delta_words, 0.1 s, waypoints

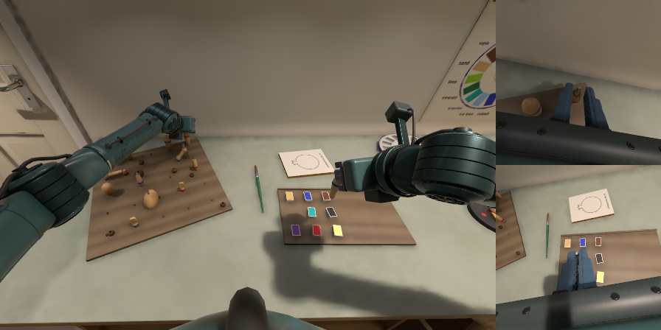R 189 302 317, -12 71 70, 99 0 17, 4. L -222 418 669, 0 64 77, 100 0 -1, 18. Base. Head 0 41. Camera 503, 0 66 75, 100 0 0

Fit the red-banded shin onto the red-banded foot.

R right 0 close 4 L left 1 up 1 near 1 close 18 B500500500 E503500
